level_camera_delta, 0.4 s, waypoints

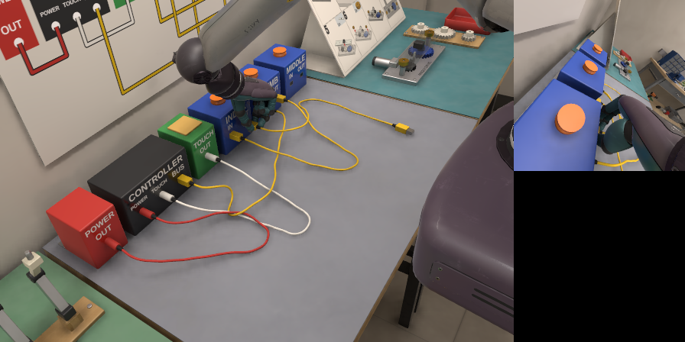R -50 546 814, 3 100 5, 71 -6 70, 8, tips 14 34 124, 24 57 126, 6 57 126, -10 43 56, -22 42 51. Base. Camera 1394, -5 64 77, 100 8 0

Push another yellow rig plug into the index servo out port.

R488499504500500501492t503518494i498489496m499491496r500500500l500500500 B500500500
